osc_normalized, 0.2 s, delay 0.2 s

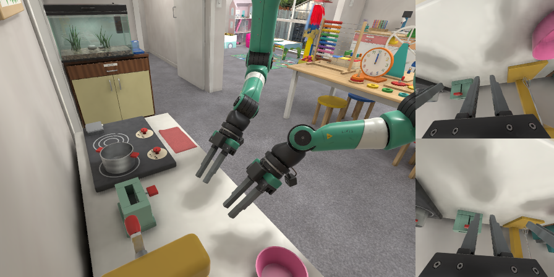R 273 -66 86, 68 15 -72, -21 98 0, 23. L 270 74 87, 68 -12 -72, 18 98 0, 23. Base. Camera 519 384 540, -42 -73 -53, -87 49 1

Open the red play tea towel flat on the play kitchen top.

[0.000, 0.000, 0.000, 0.000, 0.000, 0.000, 0.44, 0.000, 0.000, 0.000, 0.000, 0.000, 0.000, 0.43, -0.078, -0.250, 0.000]
